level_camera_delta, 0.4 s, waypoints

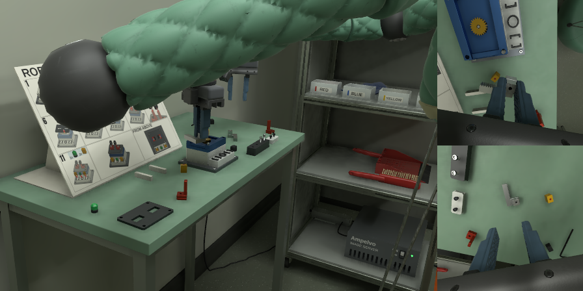R 71 293 1372, 0 100 0, -100 0 1, 34. L -29 317 1049, 0 100 0, 62 0 -78, 13. Base. Camera 1224, 1 32 95, 100 -4 0

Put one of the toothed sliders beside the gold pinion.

R500500499500500500500 L501500536501582500487 B500500500
